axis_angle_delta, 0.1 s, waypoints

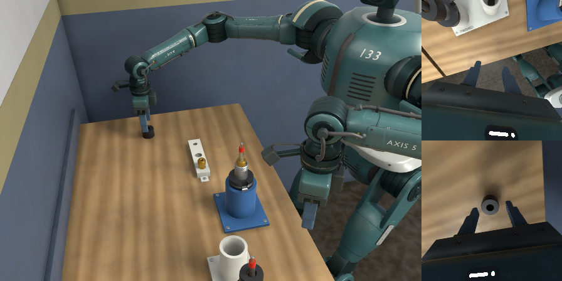R 536 -444 50, -1 0 -100, -44 -90 1, 60. L 432 261 222, 0 0 -100, -73 -69 0, 47. Base. Camera 815 621 761, -36 -72 -59, -89 46 -3

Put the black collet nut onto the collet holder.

right position: 0.0 0.4 -2.7; gripper: 5.6
left position: 0.0 0.0 0.0; rotation: -0.97 -0.06 0.24 0.3
base: 0.0 0.0 0.0
